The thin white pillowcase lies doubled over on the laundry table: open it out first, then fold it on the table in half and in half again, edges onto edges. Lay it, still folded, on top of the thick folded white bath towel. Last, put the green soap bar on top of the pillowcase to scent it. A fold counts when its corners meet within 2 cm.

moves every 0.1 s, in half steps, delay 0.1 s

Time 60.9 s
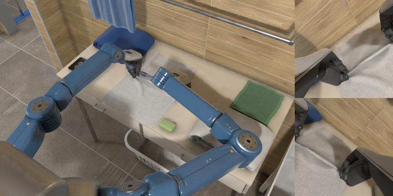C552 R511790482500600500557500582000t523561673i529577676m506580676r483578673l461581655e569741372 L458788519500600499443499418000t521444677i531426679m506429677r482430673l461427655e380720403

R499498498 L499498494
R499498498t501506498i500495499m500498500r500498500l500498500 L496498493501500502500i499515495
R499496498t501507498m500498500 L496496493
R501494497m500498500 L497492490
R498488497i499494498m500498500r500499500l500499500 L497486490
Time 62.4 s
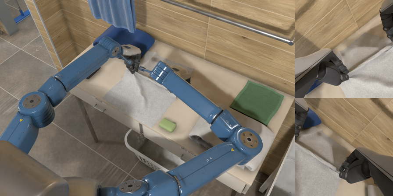C552 R510780481500600500558500582000t521558676i530575678m506573677r482573673l461576655e569739373 L458778518499600500443499418000t521444677i531426679m505429677r482430673l461427655e374714405

Ri499491497 L496496493
Rt501506498i499495498m500499499
Rt500500499i500498499m500500501
hold
hold
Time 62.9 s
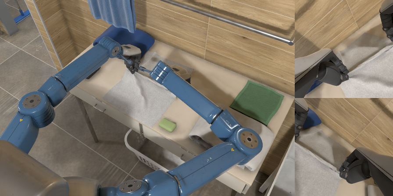C552 R510780481500600500557500582000t521559676i530575678m506572678r482574673l461576655e569739373 L458778518499600500443499418000t521444677i531426679m505429677r482430673l461427655e374714405

Rt500498500i500502500m500504500r500504500l499504500
Rt500488501i500511501m500508500r500510500l499511500
Rt500480501i500513501m500522501r500517500l500514500
Rt500482501i500515500m500517500r501511499l500515500
Ri500511500m500513500r500512500l500512500
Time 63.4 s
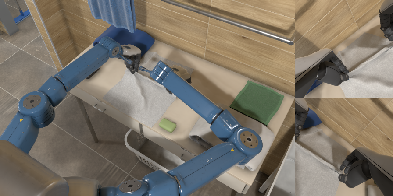C552 R510780481500600500557500582026t521542677i530588678m506590678r482589672l461591655e569739373 L458778518499600500443499418000t521444677i531426679m505429677r482430673l461427655e374714405

Ri500506500
Rt501499500
hold
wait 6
R497504499
R494512501
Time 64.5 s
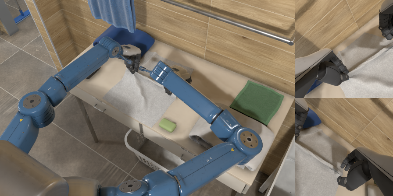C552 R510780481500600500558500582035t521538677i530594678m506595678r482596672l460598655e569739373 L458778518499600500443499418000t521444677i531426679m505429677r482430673l461427655e374714405

R492516502502500499500
R492518502
R495520499
R496520498
R496518498
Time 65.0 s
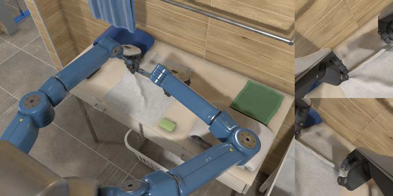C552 R509786482500600500558500582035t521538677i530594678m506595678r482596672l461598655e568741373 L458778518499600500443499418000t521444677i531426679m505429677r482430673l461427655e374714405

R497516499
R499510498
hold
hold
hold
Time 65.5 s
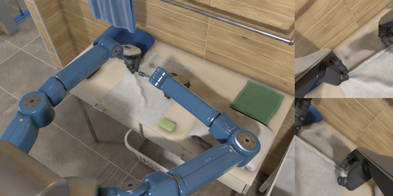C552 R509789482500600501557499582035t521538677i530594678m506595678r482596672l461598655e568742373 L458778518499600500443499418000t521444677i531426679m505429677r482430673l461427655e374714405

hold
R498500497
R498502497
R499502498
R499504498
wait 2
Rt500503500i500496500m500497500r500498500l500497500
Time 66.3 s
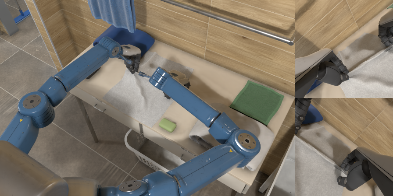C552 R509789482500600501558500582035t521538677i530594678m506595678r482596672l461598655e568742373 L458778518499600500443499418000t521444677i531426679m505429677r482430673l461427655e374714405

Rt500506500i500494500m500495500r500495500l500494500
Ri500494500m500495500
Rt500505500i500493500m500495500r500495500l501494500
R499502498t500505500i500493500m500495500r500495500l501494500
Rt500505500i500493500m500495500r500495500l500494500
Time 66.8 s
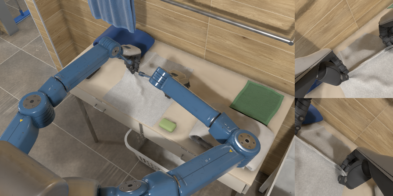C552 R509789482500600500558500582021t521544677i530585679m506587678r482589672l461589656e568742373 L458778518499600500443499418000t521444677i531426679m505429677r482430673l461427655e374714405

Rt500505500i500493500m500495500r500495500l500494500
Rt500505500i500493500m500495500r500495500l500494500
Rt500506500i500493500m500495500r500495500l500494500
Rt500506500i500492499m500495500r500495500l500494499
Rt500506500i500493499m500495500r500495500l500494499
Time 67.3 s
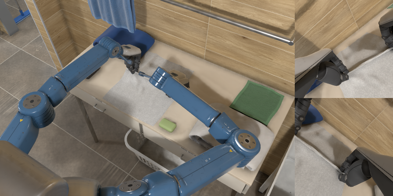C552 R509789482500600501558499582004t521551677i530574679m506579678r482581673l461580655e568742373 L458778518499600500443499418000t521444677i531426679m505429677r482430673l461427655e374714405

Rt500507500i500495499m500494500r500495500l500494500
Rt500508499m500494500r500495500l500495500
Rt500509499m500494500r500495500
Rt500508497i499495498m500499499r500494500
Rt501519494i499489496m500497498
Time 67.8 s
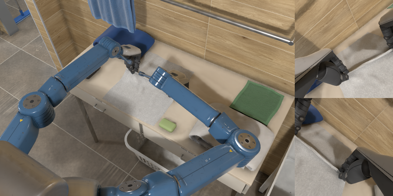C552 R509789482500600500557500582000t521554678i530574679m506571678r482573673l460573655e568742373 L458778518499600500443499418000t521444677i531426679m505429677r482430673l461427655e374714405

R499502498t503530489i498483494m501494497
Rt504535486i498480492m501493496
hold
R498502497
Rm500494497
hold
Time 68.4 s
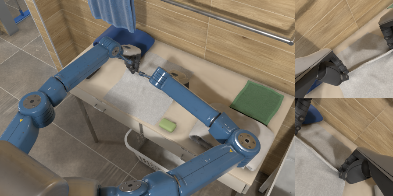C552 R509789482500600501558499582000t521555678i532572679m506570677r482570673l460573655e568742373 L458778518499600500443499418000t521444677i531426679m505429677r482430673l461427655e374714405

R498504497
hold
hold
R498502497
hold
hold
R498504497
hold
R498502497
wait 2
R498496497
R498490497
R498478497 L496492493
R497466495 L495484491
R493458492 L493476488
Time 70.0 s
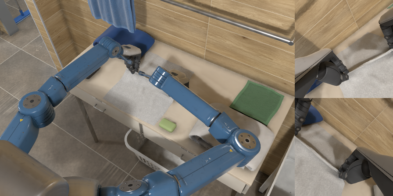C552 R509787482500600501558499582000t521555678i532572679m506570677r482570673l460573655e568742373 L458777518499600500443499418000t521444677i531426679m505429677r482430673l461427655e373714405

R492454491 L492470486
R492452491 L492466486
R494454490 L490466487
R495472491 L494478490
hold
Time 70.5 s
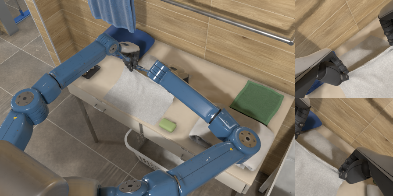C552 R507775480500600501558499582000t521555678i532572679m506570677r482570673l460573655e568739375 L456770516499600500443500418000t521444677i531426679m505429677r482430673l461427655e367710406

R499498498
hold
hold
hold
L496496493
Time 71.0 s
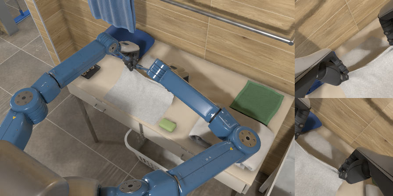C552 R507775480500600500558499582000t521555678i532572679m506570677r482570673l460573655e568739375 L456770516499600500443499418000t521444677i531426679m505429677r482430673l461427655e368710406

L495494491
hold
hold
hold
hold
hold
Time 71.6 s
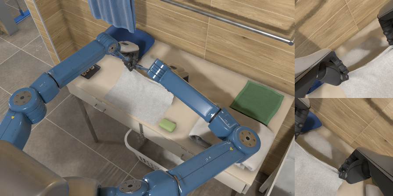C552 R507775480500600500558499582000t521555678i532572679m506570677r482570673l460573655e568739375 L456770515499600500443499418000t521444677i531426679m505429677r482430673l461427655e366710407

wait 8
R492478491502500499500 L491478489502500499500
R488456484 L487456482
R481434476502500496500 L480432475503500498500e467466503
R478424471502500496500 L479424468502500496500e459458501
R475422466503500498500 L473422463502500496500e448462499
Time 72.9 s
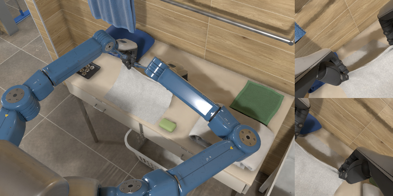C552 R505765477502600503557497582000t521555678i532572679m506570677r482570673l460573655e567737377 L453760512500600502443502418000t521444677i531426679m505429677r482430673l461427655e355702407

R475424462503500498500 L470426457502500496500
R472430456502500496500e491478520 L466430451502500496500
R465432453e495460519 L464434447501502497500
R461436446501500497500e499442517 L459440443501502497500
R462442444501500497500e501436513 L458446441501500497500
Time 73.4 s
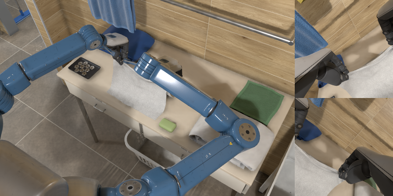C552 R497746466504600507558492581000t521555678i532572679m506570677r482570673l460573655e567727381 L445741500503600506443507418000t521444677i531426679m505429677r482430673l461427655e333691405

R465454449501500497500e502438508 L464458447
R469466456e500442507 L471468455499502498500
R472474461e502440503 L471476459499502498500
R472476461500500500500 L468480458499500498500
R469476456e499438498 L468476454e480496498
